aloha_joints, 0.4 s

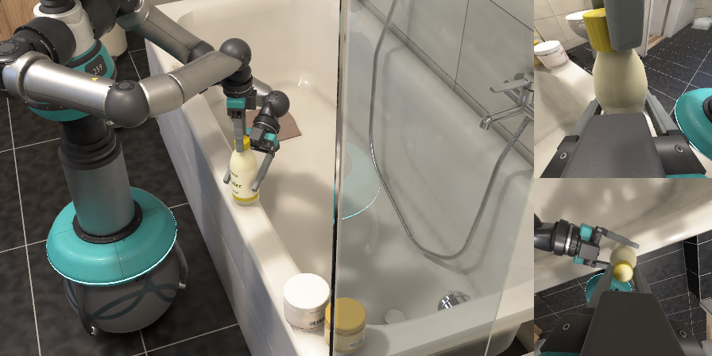R joints 89 8 -91 82 -91 89 -125, 412 60 751, -1 0 -100, 32 -95 0, 36. L joints 27 32 -34 76 106 -70 -85, 413 43 638, 0 -91 -42, -100 0 0, 65. Torso joints 50. Camera 1058 -1075 1727, -35 68 -64, 90 43 -4
[0.470, 0.565, -0.595, 1.333, 1.844, -1.229, -1.486, 0.81, 1.548, 0.135, -1.584, 1.425, -1.585, 1.553, -2.178, 0.44, 0.050]

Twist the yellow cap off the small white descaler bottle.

[0.468, 0.566, -0.595, 1.338, 1.842, -1.227, -1.488, 0.69, 1.547, 0.134, -1.591, 1.421, -1.593, 1.544, -2.722, 0.63, 0.049]
